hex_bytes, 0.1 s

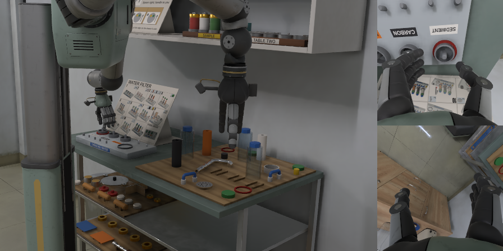R 116 292 1128, 0 100 0, 5 0 100, 126, tips 0 -75 145, 23 74 147, 0 74 147, -23 74 147. L -404 529 2209, 8 100 1, -61 4 79, 67, tips 0 43 145, 23 -41 147, 0 -42 147, -23 -41 146. Base. Camera 614, 1 23 97, 100 -2 0

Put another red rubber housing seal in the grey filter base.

80080080080080080000080080080080080080080080080080080080076F6EA7AD8457DB7CF712800800800800800800800800800800800800800800800
